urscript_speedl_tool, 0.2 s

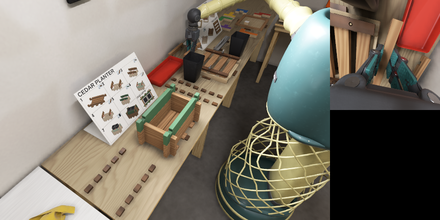R 180 732 1322, -1 100 0, -82 0 58, 18. Camera 854, 0 71 71, 100 0 0

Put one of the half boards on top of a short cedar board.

speedl(in_tool([0.102, -0.031, -0.207, -0.03, 0.02, 0.24]), a=5)
rq_move(255)
